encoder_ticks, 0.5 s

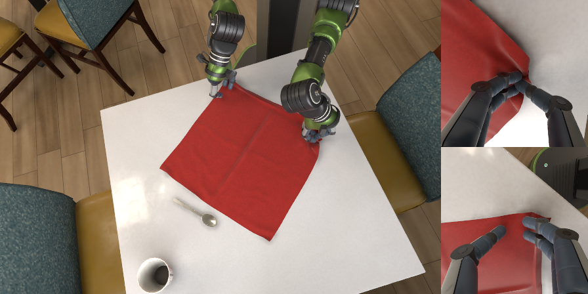R joints -38 -2 104 -25 -76 -136, 426 -1 22, -7 0 -100, -99 10 7, 24, tips 0 -21 146, 12 21 147, -12 20 146. L joints 6 3 97 -39 -110 -81, 453 323 16, 1 -2 -100, -44 90 -2, 0, tips 0 10 143, 12 2 145, -12 1 145. Torso joints 607. Camera 886 342 879, -29 -27 -92, -48 87 -10
1615,2025,3236,1761,1181,504,24,0,-21,146,12,21,147,-12,20,146,2116,2087,3150,1603,792,1127,0,0,10,143,12,2,145,-12,1,145,607

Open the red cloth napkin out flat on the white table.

1616,2023,3221,1760,1198,512,24,0,-21,146,12,21,146,-12,20,147,2116,2086,3146,1605,795,1130,0,0,-16,127,12,24,131,-12,22,133,607
